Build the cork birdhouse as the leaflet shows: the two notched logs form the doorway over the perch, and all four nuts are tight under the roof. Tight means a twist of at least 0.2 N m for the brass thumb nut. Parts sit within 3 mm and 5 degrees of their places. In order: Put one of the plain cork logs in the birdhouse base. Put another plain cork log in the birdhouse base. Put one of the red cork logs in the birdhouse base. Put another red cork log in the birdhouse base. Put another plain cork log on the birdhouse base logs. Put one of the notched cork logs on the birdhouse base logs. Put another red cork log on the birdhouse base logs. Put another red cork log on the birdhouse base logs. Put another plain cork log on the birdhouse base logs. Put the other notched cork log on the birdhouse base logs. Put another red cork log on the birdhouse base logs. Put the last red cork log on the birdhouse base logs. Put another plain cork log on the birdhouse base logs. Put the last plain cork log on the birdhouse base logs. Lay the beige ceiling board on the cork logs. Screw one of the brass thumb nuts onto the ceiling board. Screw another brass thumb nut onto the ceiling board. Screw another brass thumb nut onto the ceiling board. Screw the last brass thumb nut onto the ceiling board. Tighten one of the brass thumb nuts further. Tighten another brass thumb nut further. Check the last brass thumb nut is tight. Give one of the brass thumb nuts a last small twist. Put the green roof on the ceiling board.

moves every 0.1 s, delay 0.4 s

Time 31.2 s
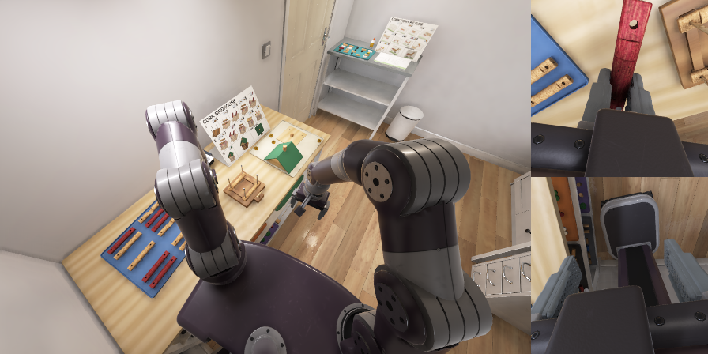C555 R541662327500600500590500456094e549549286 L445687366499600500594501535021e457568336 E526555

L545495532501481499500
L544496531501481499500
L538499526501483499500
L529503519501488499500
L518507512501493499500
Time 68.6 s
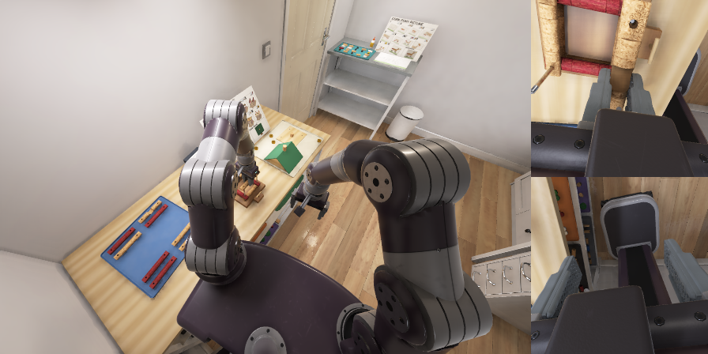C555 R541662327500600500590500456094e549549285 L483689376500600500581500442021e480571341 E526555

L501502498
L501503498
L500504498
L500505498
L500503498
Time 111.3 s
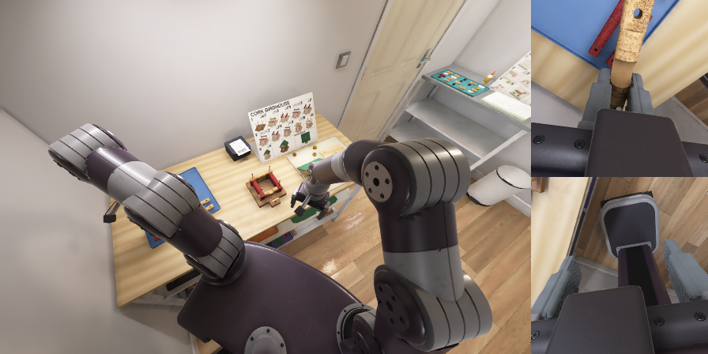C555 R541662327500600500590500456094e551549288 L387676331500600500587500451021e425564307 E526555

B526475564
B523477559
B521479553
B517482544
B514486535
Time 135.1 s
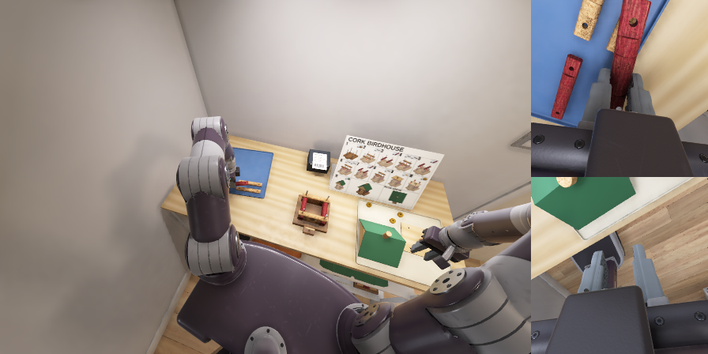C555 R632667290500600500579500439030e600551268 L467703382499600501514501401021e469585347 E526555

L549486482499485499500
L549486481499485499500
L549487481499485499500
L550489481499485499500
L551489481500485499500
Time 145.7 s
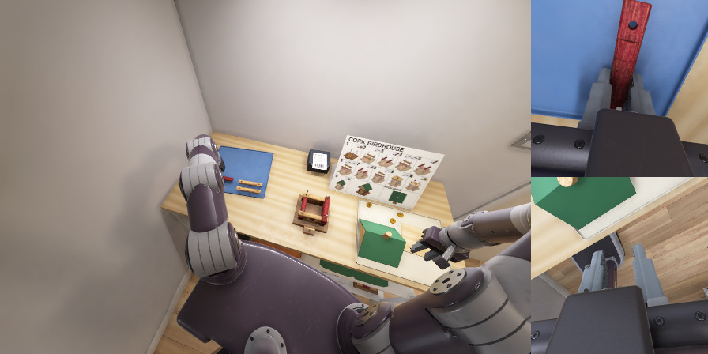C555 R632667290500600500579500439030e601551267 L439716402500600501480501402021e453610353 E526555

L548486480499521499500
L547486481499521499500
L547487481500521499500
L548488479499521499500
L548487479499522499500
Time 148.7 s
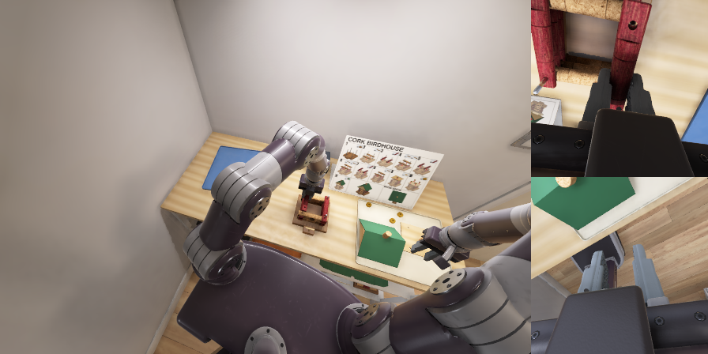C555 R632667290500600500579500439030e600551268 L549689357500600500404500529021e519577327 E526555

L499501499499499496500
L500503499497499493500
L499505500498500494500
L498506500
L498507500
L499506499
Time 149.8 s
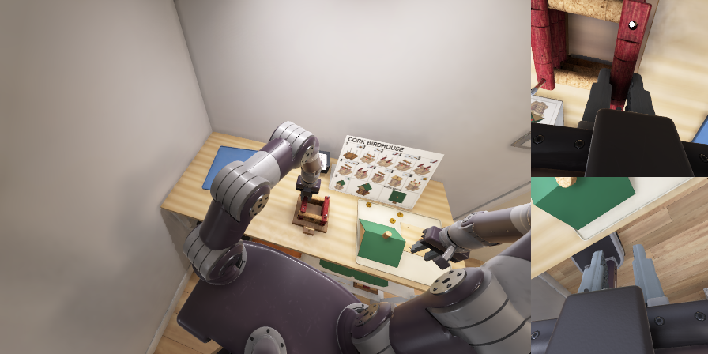C555 R632667290500600500579500439030e600551268 L549693358508600498404508529021e518579329 E526555

L498522500
L498515500500500500515
L497507500500500500509
L498502499
L499499499
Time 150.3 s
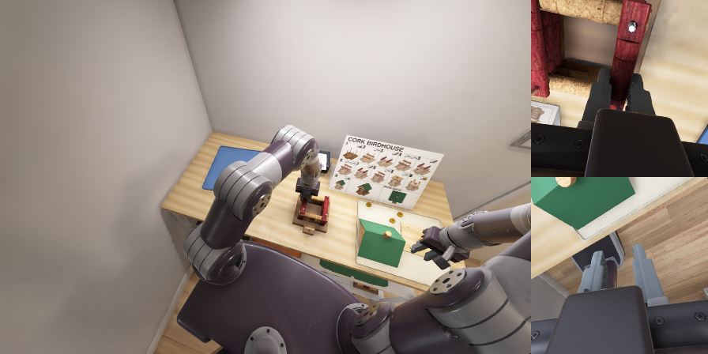C555 R632667291500600500579500439030e600551268 L549700358507600497404508529021e519585331 E526555

L499496499
L498479499
L495463499500498500500
L487464503500493500500
L477475508499486501500
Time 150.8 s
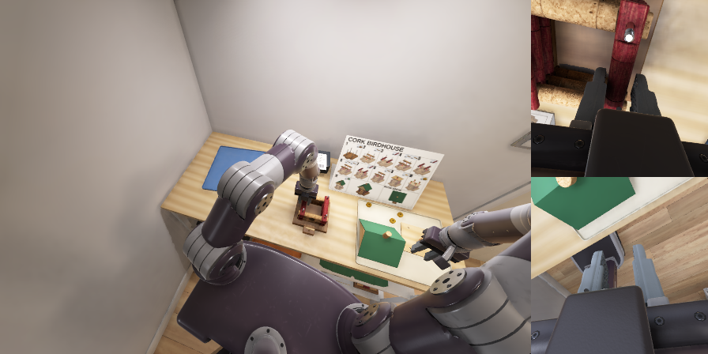C555 R632667290500600500579500439030e600551268 L549703358507600497404508528030e519587331 E526555

L466488513498478502500
L458500516498472502503
L454508517498470502500
L453512517499469502495
L452515517499468503500
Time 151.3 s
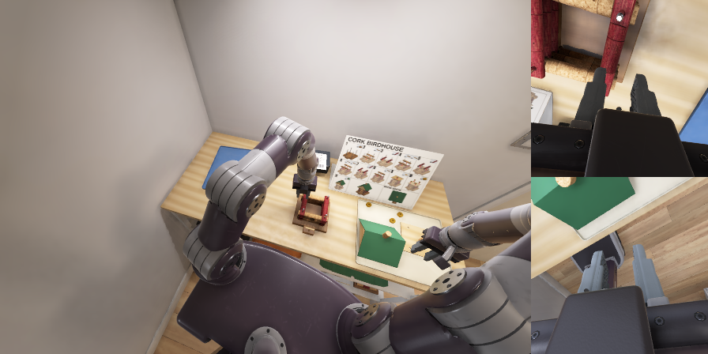C555 R632667291500600500579500439030e600551268 L542688360507600498401507513030e511574331 E526555

L452516517499469503500
L453515517500469502500
L453516516500469502500
L451517517500470503500
L449517518500470503500
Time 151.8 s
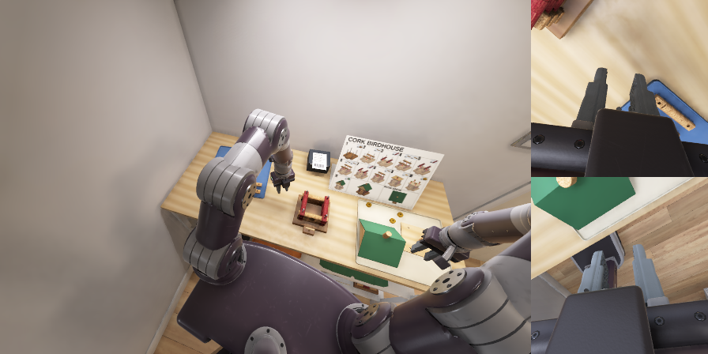C555 R632667290500600500579500439030e600551268 L517694370505600498410504456028e498577339 E526555

L451517519500469502500
L456516518501471502500
L463515514501476502500
L473514509501483502500
L484514505501490502500
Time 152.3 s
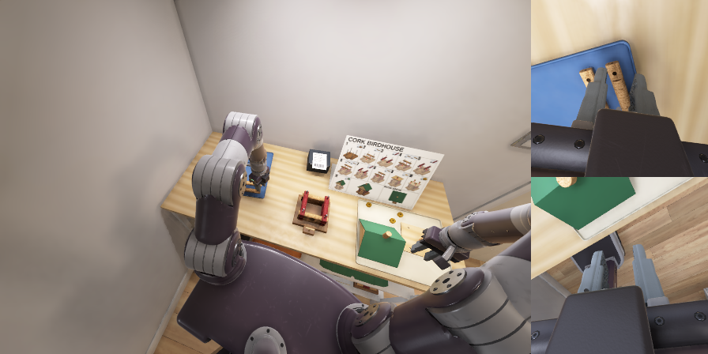C555 R632667290500600500579500439030e600551268 L491703379502600499449500414028e483586348 E526555

L494513503501496501500
L498508501
hold
hold
hold
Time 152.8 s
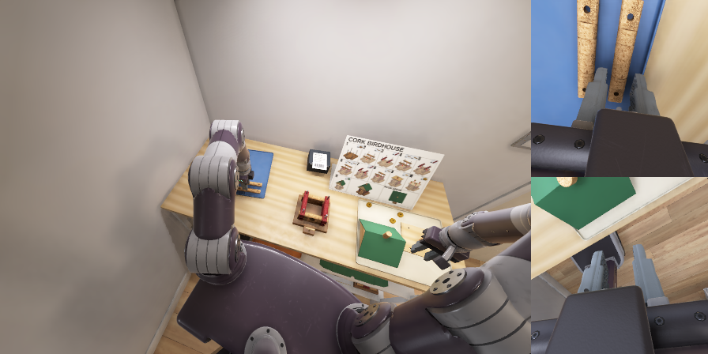C555 R632667290500600500579500439030e601551268 L477712385500600500481500402028e475595351 E526555

hold
hold
L501499499
hold
hold
hold
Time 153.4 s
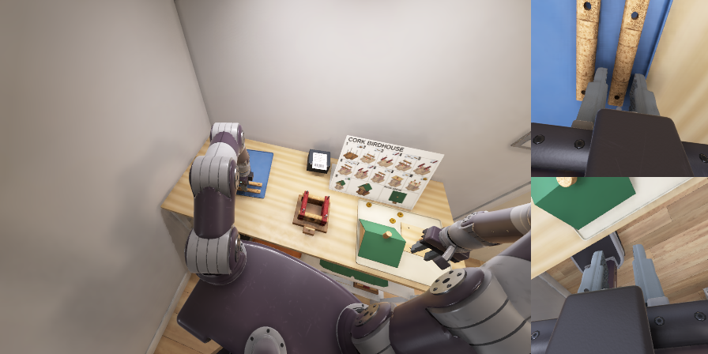C555 R632667290500600500579500439030e600551268 L476714386500600500481500402028e475595352 E526555

L499504498
L499510497500499500500
L500512497
L500511498
L500507499
L500503499
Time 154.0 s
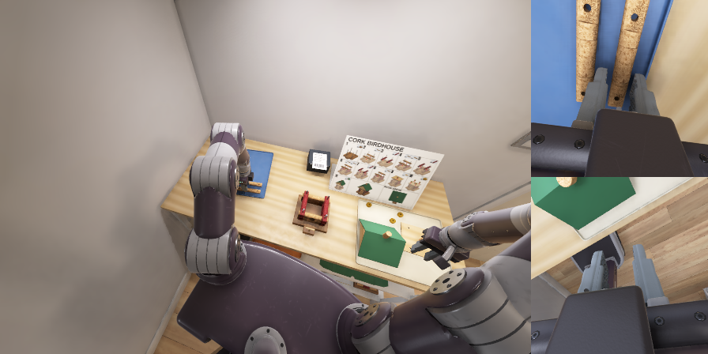C555 R632667290500600500579500439030e600551268 L476715385500600500482500402028e475597352 E526555

hold
hold
L500499499500500500491
hold
hold
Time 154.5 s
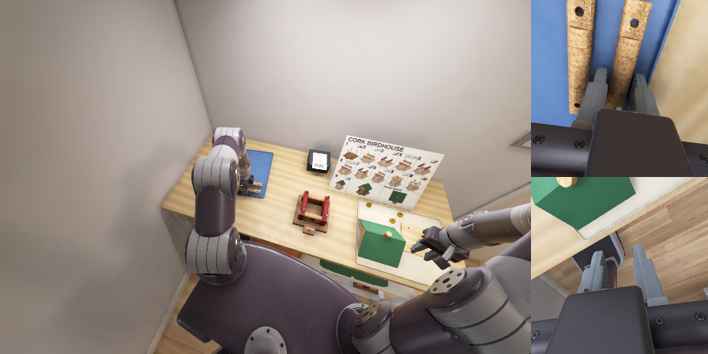C555 R632667290500600500579500439030e600551268 L477720385500600500482500402028e476600352 E526555

L499499499
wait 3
L500499500500500500497
L500497499
L501487497
L505477495
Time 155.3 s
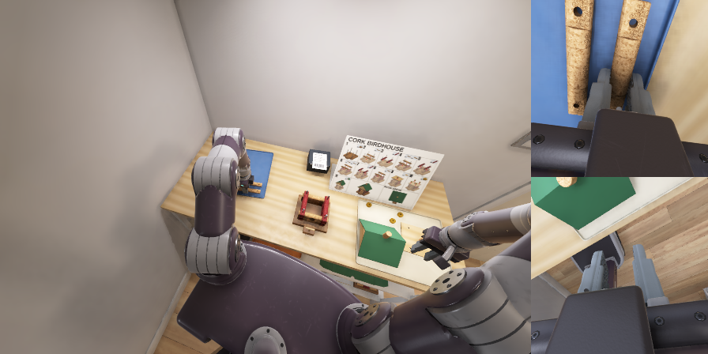C555 R632667290500600500579500439030e600551268 L477720385500600500482500402021e476600352 E526555

L515473490500501500500
L526474483
L533475478500502500500
L537474476
L540474475499502499500
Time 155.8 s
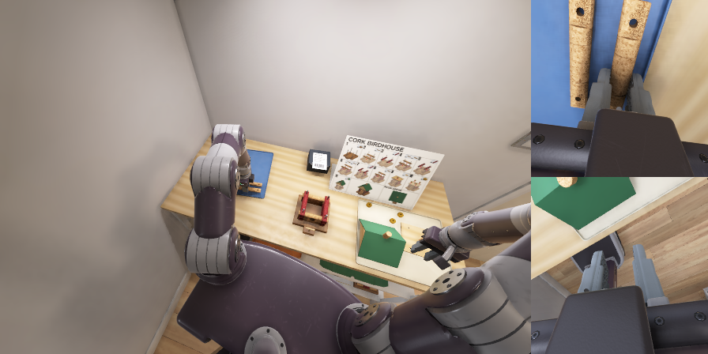C555 R632667290500600500579500439030e601551268 L479713383500600500482500402021e478592350 E526555

L540475474
L541474474499502500500
L541474475499502500500
L542476476499502499500
L542480477
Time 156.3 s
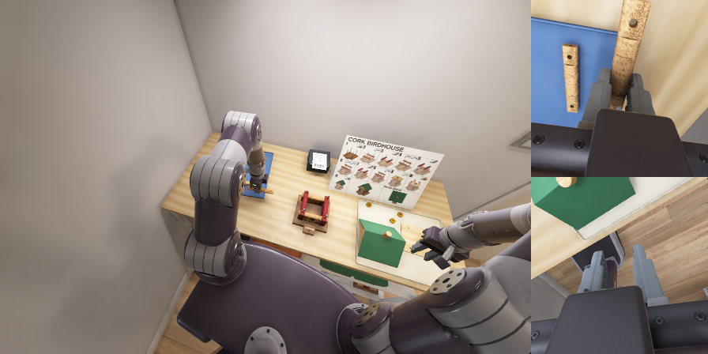C555 R632667290500600500579500439030e600551268 L498699372500600501479501402021e492577341 E526555

L542484476499502499500
L541488475
L543492475499502499500
L545496476499502499500
L545498475
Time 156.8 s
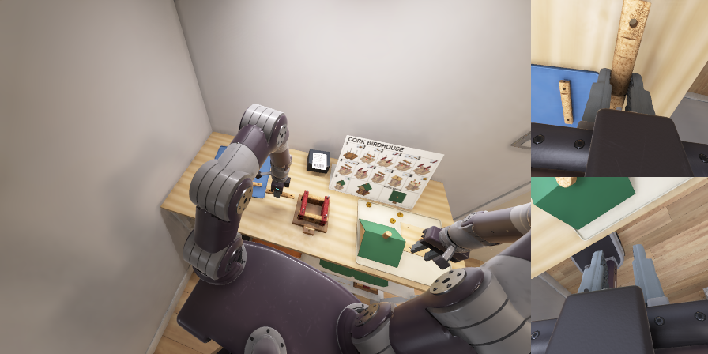C555 R632667290500600500579500439030e600551268 L521687359499600501476501403021e505567329 E526555

L542499476499502499500
L532501481
L521506486
L511509492
L504510496
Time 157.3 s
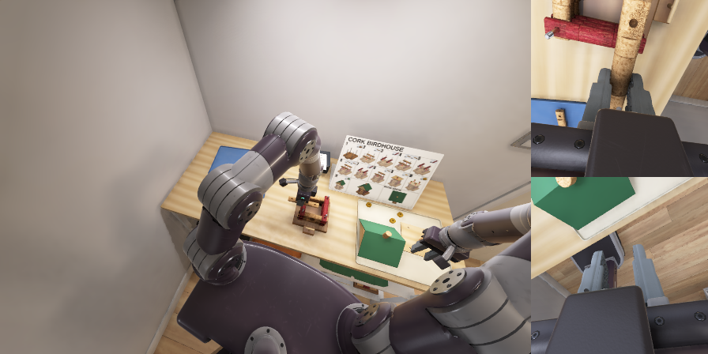C555 R632667291500600500579500439030e600551268 L545684345499600500473500404021e519568319 E526555

L500507498
hold
hold
hold
L499500500
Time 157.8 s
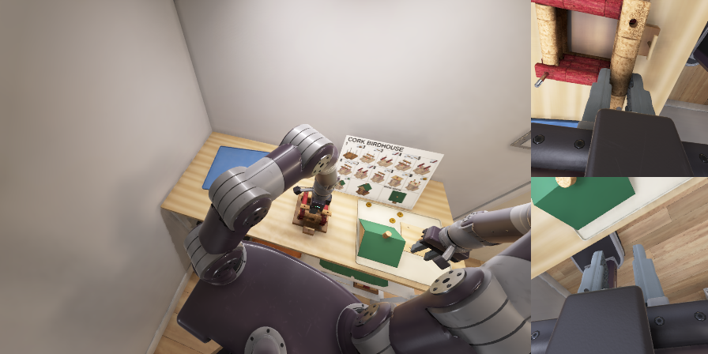C555 R632667291500600500579500439030e600551268 L554688340500600500471500404021e523572317 E526555

L499501500
L499503500
L499505499
L499506499
L499506500
L499504500500501500506
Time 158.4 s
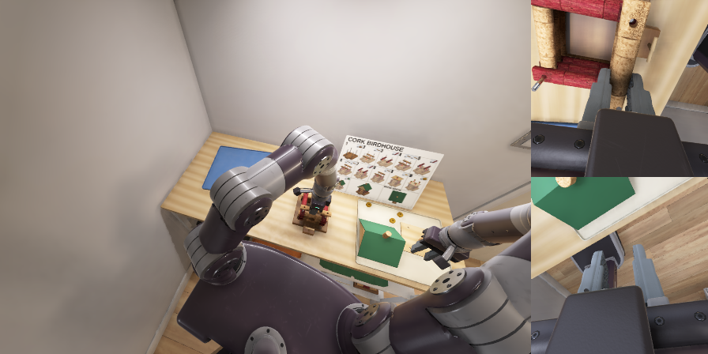C555 R632667291500600500579500439030e600551268 L554689340500600500471500404021e524573318 E526555

hold
hold
L498499499
hold
hold
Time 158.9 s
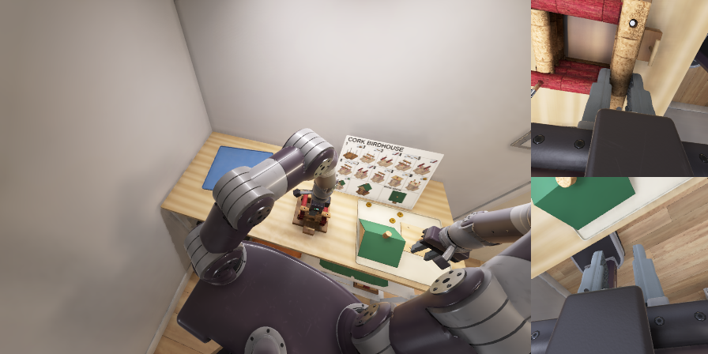C555 R632667291500600500579500439030e600551268 L554692340500600500471500404021e525575318 E526555

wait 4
L498499499
hold
hold
L498509500
L498517500
L499516500
L499510500501500500514
L499504500501500500509
hold
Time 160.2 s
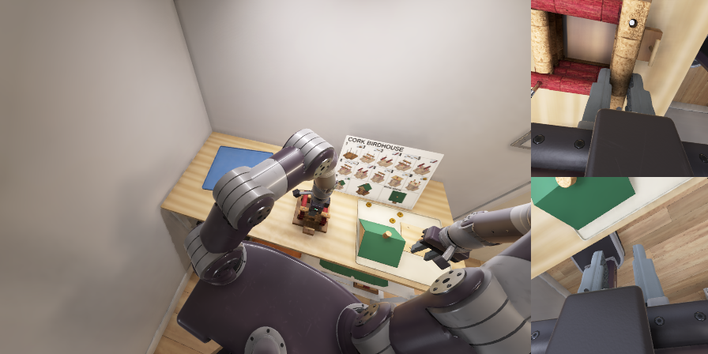C555 R632667291500600500579500439030e600551268 L554695340500600499471499404022e526578319 E526555

hold
L499496500
L497481502
L493467504
L482471511500499500500
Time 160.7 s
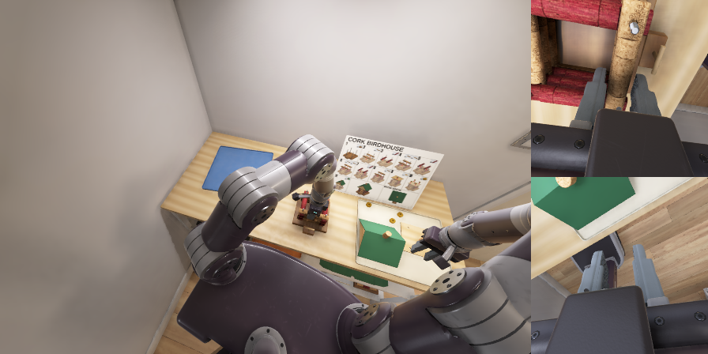C555 R632667290500600500579500439030e600551268 L554699340500600500471500404030e526581320 E526555

L470484519500498500500
L462495525499498500500
L459502528499498500503
L458507529500498501500
L457511528501498501495
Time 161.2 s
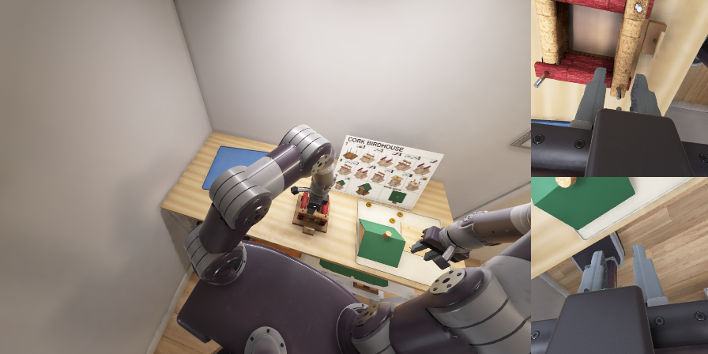C555 R632667291500600500579500439030e600551268 L548688345500600501471501404030e519571321 E526555

L458513527
L458514528501498500500
L458514528
L458515529500498501500
L460515529
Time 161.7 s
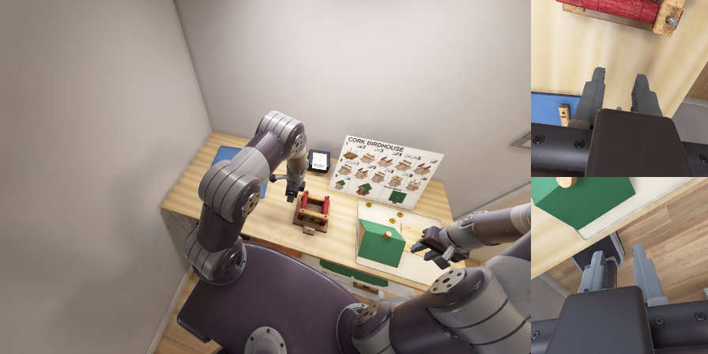C555 R632667290500600500579500439030e600551268 L529690358500600499475500403028e509572330 E526555

L460514528501498501500
L458514528
L456515529501498501500
L457514531501498500500
L459514531501498500500
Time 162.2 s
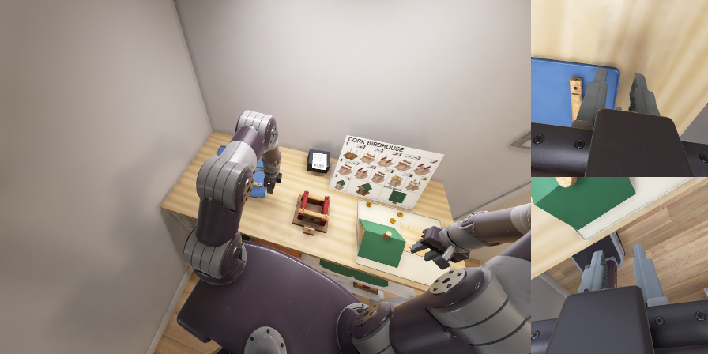C555 R632667290500600500579500439030e600551268 L505700376500600499478499402028e493582344 E526555

L467514525501498501500
L476514517
L487513508
L495512501
L499507499
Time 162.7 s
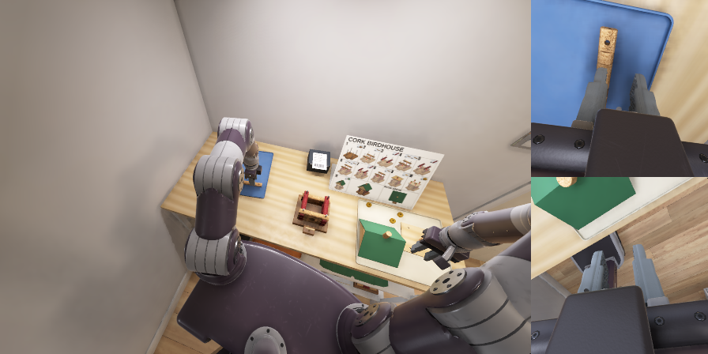C555 R632667290500600500579500439030e600551268 L485707391501600499481499402028e480592352 E526555

hold
hold
hold
hold
hold
